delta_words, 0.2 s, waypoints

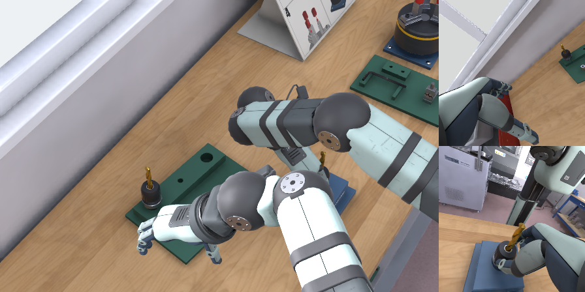R 178 1140 867, 41 89 19, 44 -1 -90, 19, tips 13 18 104, 12 61 105, 5 38 52, -9 36 47. L -64 882 545, 0 100 0, 94 0 -35, 81, tips 13 10 103, 18 -89 104, 3 -89 105, -11 -90 102. Base. Camera 1229, -1 77 64, 100 1 0

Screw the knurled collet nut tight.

R right 0 tipaway 0 open 2t500499500i500501500m500500500r500500500 L right 0 tipaway 0 B500500500
